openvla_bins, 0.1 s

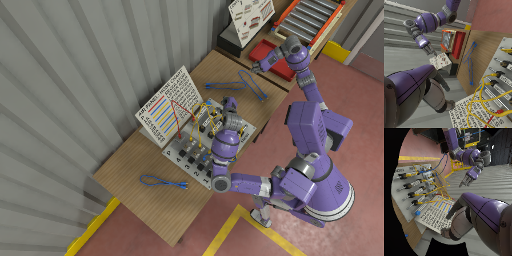R 328 -322 1447, -59 -5 81, -54 77 -35, 13, tips 15 27 124, 15 67 125, 6 43 74, -10 40 66. L 143 -110 1351, -53 -13 84, -65 69 -31, 14, tips 15 -26 124, 15 -67 126, 7 -43 74, -10 -40 66. Base. Camera 2370, -2 -43 -90

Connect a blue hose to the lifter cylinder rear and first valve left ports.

128 128 128 128 128 128 36 128 128 128 128 128 128 128 128 128 128 128 128 128 128 128 128 128 128 37 128 128 128 128 128 128 128 128 128 128 128 128 128 114 133
